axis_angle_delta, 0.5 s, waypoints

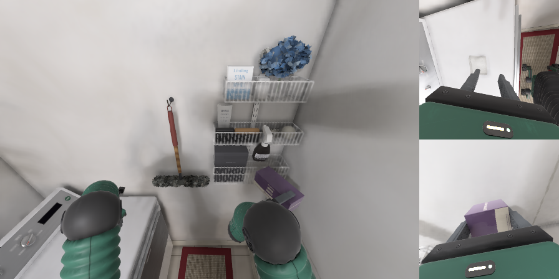R 484 -336 1312, 44 -90 1, 0 -1 -100, 87. L 476 471 1139, 5 28 -96, -30 -91 -28, 51. Base. Head 0 33. Camera 124 1 1865, 84 0 -55, 0 -100 0

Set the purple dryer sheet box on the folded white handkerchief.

right position: 3.1 10.6 -3.9; rotation: 0.00 0.00 1.00 23.0; gripper: 8.1
left position: 2.6 -13.5 6.3; rotation: -0.20 0.18 -0.96 33.1; gripper: 11.0
